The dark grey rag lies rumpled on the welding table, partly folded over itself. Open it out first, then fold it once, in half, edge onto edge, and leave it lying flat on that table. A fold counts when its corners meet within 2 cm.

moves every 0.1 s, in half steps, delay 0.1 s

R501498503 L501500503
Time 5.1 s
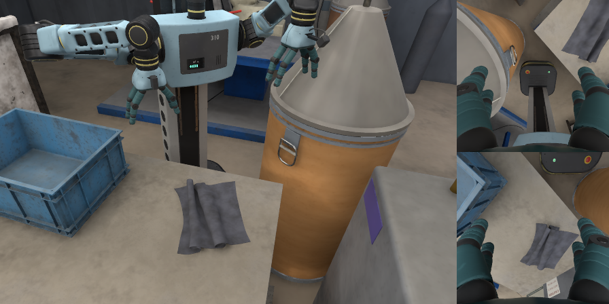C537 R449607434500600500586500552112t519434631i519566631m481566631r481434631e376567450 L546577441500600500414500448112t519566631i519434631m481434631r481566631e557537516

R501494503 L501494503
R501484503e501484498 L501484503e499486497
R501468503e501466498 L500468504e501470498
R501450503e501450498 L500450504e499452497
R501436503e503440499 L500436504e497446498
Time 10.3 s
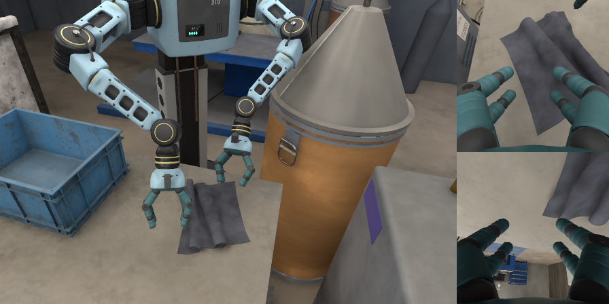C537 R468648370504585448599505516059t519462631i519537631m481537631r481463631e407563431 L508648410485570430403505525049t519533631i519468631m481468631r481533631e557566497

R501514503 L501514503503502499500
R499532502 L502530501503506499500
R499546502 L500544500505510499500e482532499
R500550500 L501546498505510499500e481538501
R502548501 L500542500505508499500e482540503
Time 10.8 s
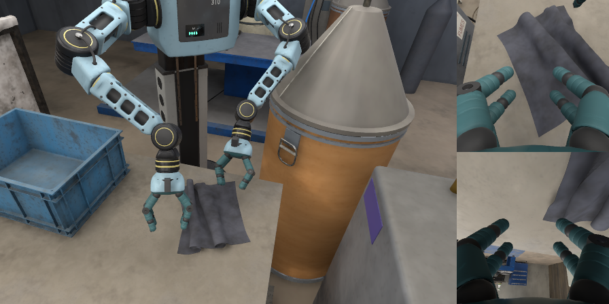C537 R468651370504585448599505516059t519462631i519537631m481537631r481463631e408565431 L509651410485571431404505527049t519533631i519468631m481468631r481533631e555568497

R501542503 L499538502503506499500
R501534503e510530506 L501532503503504499500
R500526504e506530506 L501526503
R498514508500504500500e501524505 L509516505
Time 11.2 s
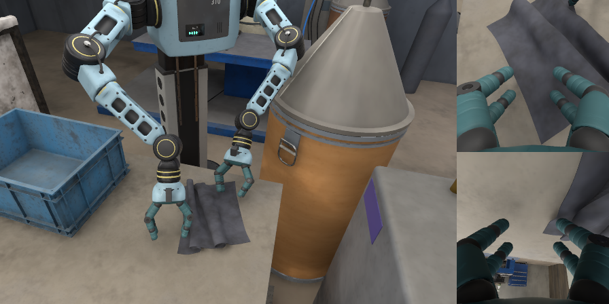C537 R468659370504585448599505516059t519462631i519537631m481537631r481463631e411569431 L508659409482573434405505532049t519533631i519468631m481468631r481533631e552574498

R498506515500508500500e500518504 L521508508501498498500
R499504525502516501500e493530512 L542506511r500501501
R499504534502522504500e491552520 L561506510505496496500e528498512
R498504543504530505500i500501500e489572531 L581506508507494495500
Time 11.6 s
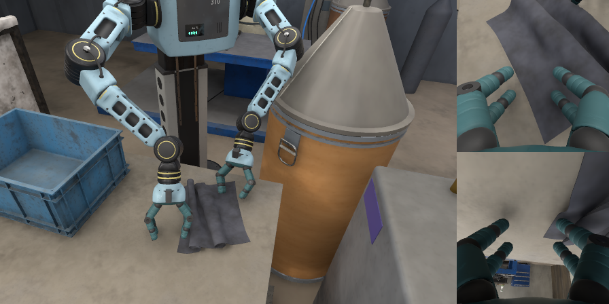C537 R467661371503585448599505513059t519462631i519537631m481537631r481463631e410573432 L510661410481574435405504532049t519533631i519468631m481468631r481534630e553574498

R497502549506534506500i500502501e493586540 L590506504508492493500r500496500
R493502552508538507500e498590547 L598506499508490493500r500493500e523492509
R488502553508538507500e505588551 L599506493508490493500r500491500e519500511
R477502551508536507500e503576550 L595506488511488493500r500490500e513510510
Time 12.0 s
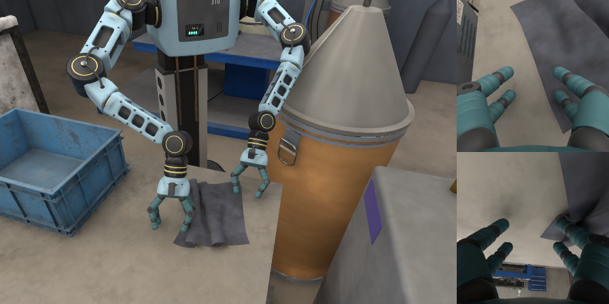C537 R467661379492587451600506495060t519462631i519538631m481537631r481463631e408585438 L523661411485577438404504528049t519533631i519468631m481468631r481539631e558572500

R468504551509532508500e498562547 L586508487511488493500r500489500e501514505
R453504542509526508500e486540536 L569508489513488494500r500489500e493514500
R443504534511518509500e473520526 L551508492513488494500e488512497
R432504525512512507500i500497500 L535508495513488494500r500490500
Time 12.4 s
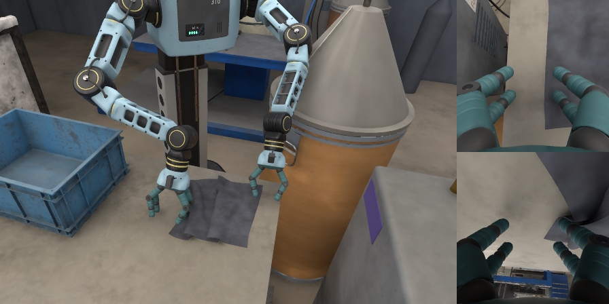C537 R463661387482589458597509477063t519462631i519541631m481537631r481463631e407595445 L537661409490581442403504522049t519533631i519468631m481468631r481535631e560573501

R425504521512506507500i500495500 L523508500513488494500
R422504519512504507500i500494500 L520508502513488494500
R420504518509502508500i500493500 L518508506513488494500
R423504518509502508500i500493501 L518508506510488494500
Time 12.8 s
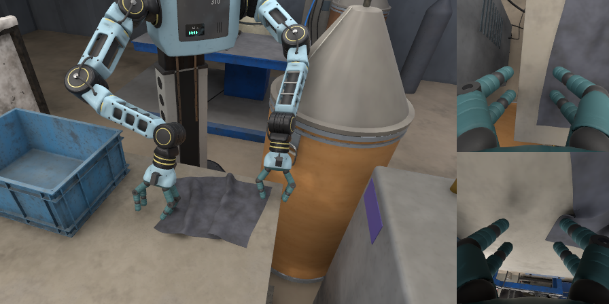C537 R451661391478591465595512472063t519462631i519542631m481537631r481463631e399594448 L542661409495585448401504516049t519533631i519468631m481468631r481532631e558573500

R425502517509502508500i500493501 L518508506510490494500
R433502516508502507500 L516508505507492495500
R442504513506502506500i500494501 L513508505507492495500r500495500
R455504511 L511508504
